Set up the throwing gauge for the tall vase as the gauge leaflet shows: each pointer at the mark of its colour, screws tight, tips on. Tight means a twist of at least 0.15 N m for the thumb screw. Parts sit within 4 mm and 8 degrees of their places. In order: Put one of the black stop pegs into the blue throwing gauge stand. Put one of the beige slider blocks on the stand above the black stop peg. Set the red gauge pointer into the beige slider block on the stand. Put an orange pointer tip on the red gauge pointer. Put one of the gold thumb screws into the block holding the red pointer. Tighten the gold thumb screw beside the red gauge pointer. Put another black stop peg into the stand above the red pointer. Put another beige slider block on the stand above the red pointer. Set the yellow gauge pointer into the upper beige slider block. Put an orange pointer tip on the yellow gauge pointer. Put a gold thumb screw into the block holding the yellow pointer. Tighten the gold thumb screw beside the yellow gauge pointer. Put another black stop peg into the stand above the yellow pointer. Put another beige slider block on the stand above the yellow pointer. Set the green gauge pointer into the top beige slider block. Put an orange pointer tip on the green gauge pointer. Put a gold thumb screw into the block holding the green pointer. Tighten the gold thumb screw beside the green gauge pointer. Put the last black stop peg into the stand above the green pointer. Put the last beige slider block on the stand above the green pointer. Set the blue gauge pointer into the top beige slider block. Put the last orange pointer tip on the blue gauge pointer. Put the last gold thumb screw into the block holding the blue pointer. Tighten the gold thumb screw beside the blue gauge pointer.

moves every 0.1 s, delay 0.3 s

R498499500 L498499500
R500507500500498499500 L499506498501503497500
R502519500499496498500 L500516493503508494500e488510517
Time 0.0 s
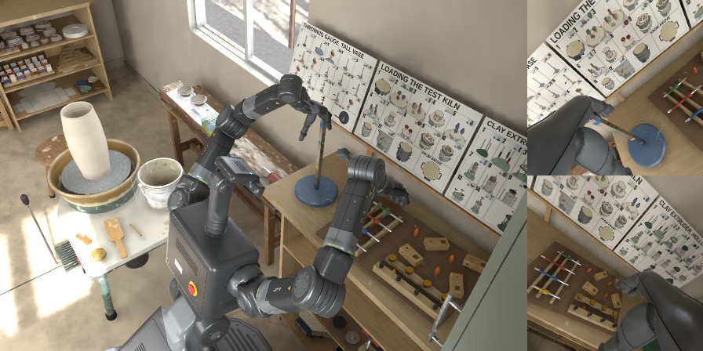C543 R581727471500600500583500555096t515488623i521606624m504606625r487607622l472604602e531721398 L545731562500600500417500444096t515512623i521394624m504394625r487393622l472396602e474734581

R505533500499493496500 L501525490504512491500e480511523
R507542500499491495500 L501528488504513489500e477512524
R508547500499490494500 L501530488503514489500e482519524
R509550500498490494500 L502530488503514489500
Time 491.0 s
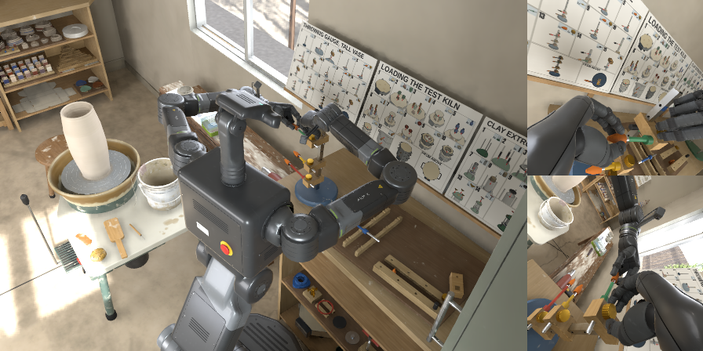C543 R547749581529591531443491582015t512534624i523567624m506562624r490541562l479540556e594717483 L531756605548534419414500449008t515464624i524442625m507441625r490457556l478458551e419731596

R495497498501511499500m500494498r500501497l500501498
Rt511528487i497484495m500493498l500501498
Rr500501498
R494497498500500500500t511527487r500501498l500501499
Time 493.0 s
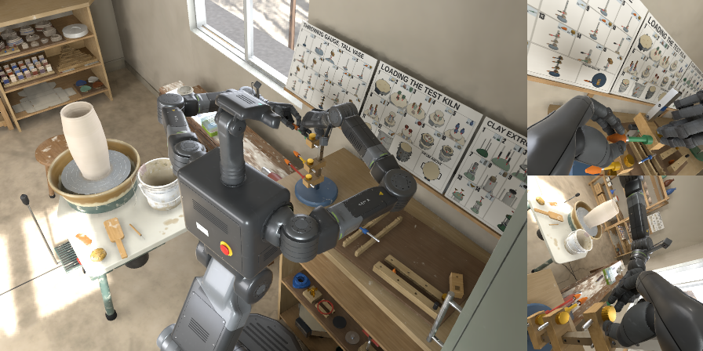C543 R546748581513590541414490549023t515529625i523570626m506564626r490541566l479539559e594724483 L531756605548534419414500449008t515464624i524442625m506441625r490457556l478458551e419731596

R499499498500520500500i500495499
R499499499500532500500t501515496i499494498m500493498r500500499l500500499e498487503
R498499499500538499500t502527491i498489496m500488496r500500497l500500497 Le501499500
R498499501500543500500t503527489i498487495m499488495
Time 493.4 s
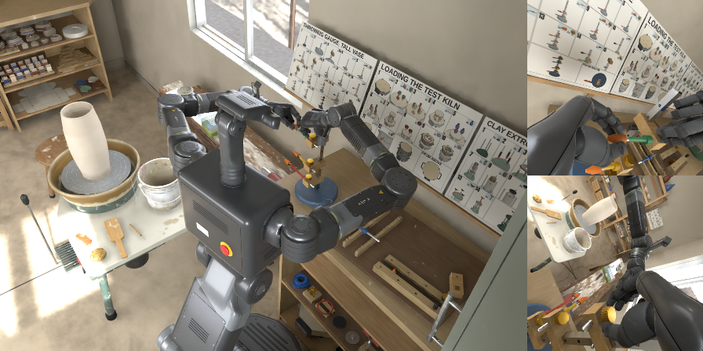C543 R546748581515590540417490555022t515528625i524563626m506567625r490541566l479539559e594723483 L531756605548534419414500449008t515465625i523442625m506441626r490457556l478458551e419732596

R498500501501547500500t506529488i497486495m499489495r500500497l501500497
R500497501501539499500t509530488i497486495m499488495r500500497
R501498500501525499500t511532486i497485495m500487495l501501498
R502499499500512500500t513533486r499500497l500500498 Lt500490498i499504499m500508497
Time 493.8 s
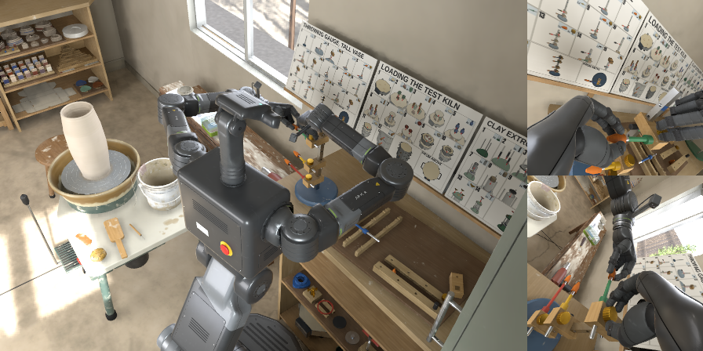C543 R545749581532591528451490587016t511531624i525562625m506563624r490541564l479539557e592717486 L531756605548534419414500449008t515464624i523442625m506441625r490457556l478458551e419731596

Rt513533485i496486495l500500498 Lt500489497i499505499
Rt514533485r500501497l500500498 Lt500488497
Lm500509496
hold
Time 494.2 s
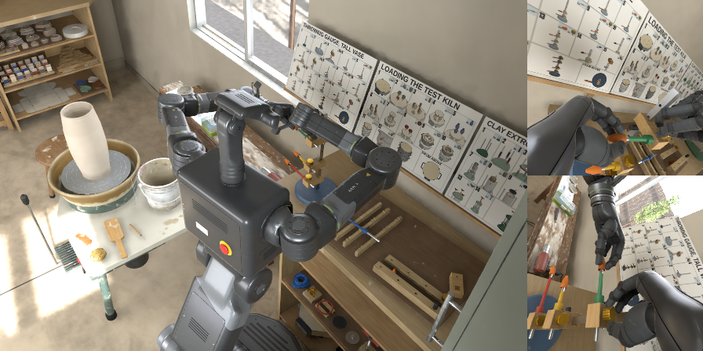C543 R545748581540590515487489599014t509532624i526560625m506562624r490540560l479540554e586713493 L531756605548534419414500449008t515464625i523442625m506441626r490457556l478458551e419731596

Rt512526490i497489496m499490496r500500499l500501499 Lm500508496
Rt504509498i499496499m500497499l500501500 L500498498
Rt500499500i500501500m500501500r500500501l500500501 L499498499
Rt500499500i500501500r500500501l500499501 Lt499491497i499504499m500508497
R501499498t500499500i500501500m500502500 L500499500t499494498i500502499m500505498
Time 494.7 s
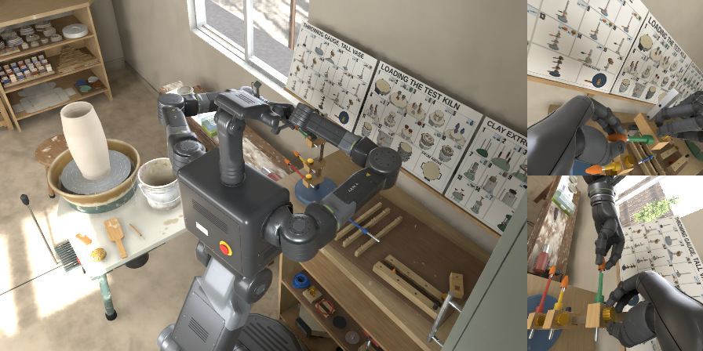C543 R545748581541590515487489599015t509532624i525561625m506562624r490541558l479540552e585713494 L531756605548534419414500449007t515463625i523442625m506440626r490457556l478458551e419731596

R499496498t500498500i500501500m500503500 L500499499t500498499i500501499m500502499
R496492497t501494500i499504500m500506501r500500501l500500501 L501499497t500499500i500499500m500499500
R493486496t503491500i499509500m500509501r500498503l500500503 Lt500501500i500498500m500498500
R492483495t504493500i499508500m500506501r500498503 Lt500501500i500498500m500498500
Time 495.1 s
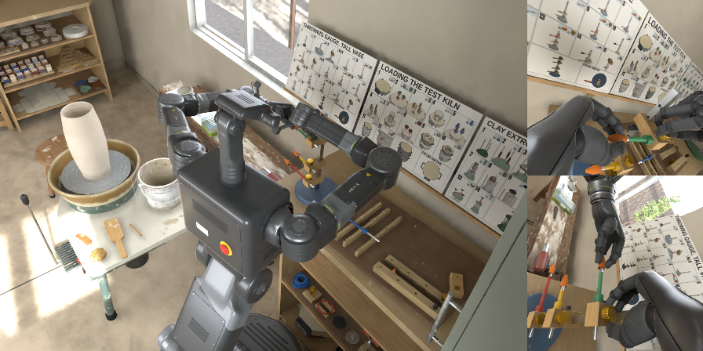C543 R546748581541590514488489599019t509529624i526564625m506564624r490541558l478540553e585713494 L531756605548534419414500449008t515464625i524442625m506441626r490457556l478458551e419731596

R494488496t504497500i499504500m500502500r500498503l500500503 L499498500t500502500i500497500m500498500
Rr500500502l500500503 L497499504t500506499i500494500m500495499r500501501l500501501
Rr500500502 L494499508t500509499i500491500m500490499r500502504l500500503
L492499511i500494500m500494499l501502505
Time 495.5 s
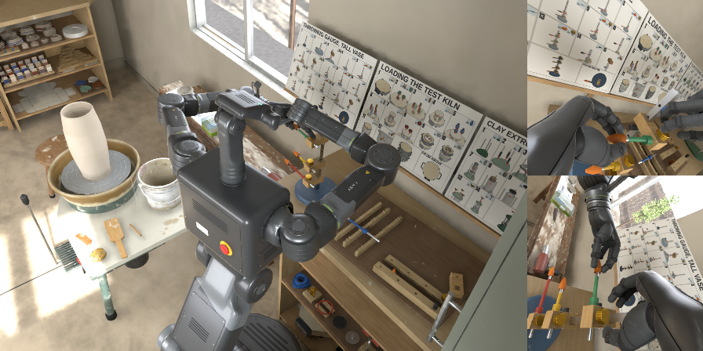C543 R543743580541590514488490599036t513521624i524572625m506572625r491539561l478539556e584711494 L531756605548534419414500449012t515466625i524440625m506438626r490457556l478458551e419731596

Rr500500502l501500501 L490498515t500504500m500498500r500501507l500501503
R500498498r499501502l501500501 L489499517l501502504
L492499511m500501500r500500504l501501504
Rr500501501 Lm500501500r500500502l501501503
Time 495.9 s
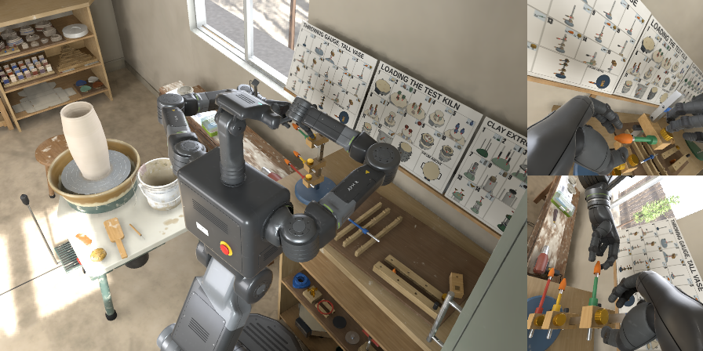C543 R543743580541590514488490599036t514521624i524572625m506572625r491539564l478539558e584710495 L529756609548534419414500449029t515474624i524432625m506430625r490459560l478460555e419731596

Ll500500502
Lr500500501
hold
R498496494499500500500e500495499 L501503501501501500500t500506500i500494500m500494500
R494490486498499502500e501492497 L502512508502503501500t500511500i500488500m500488500
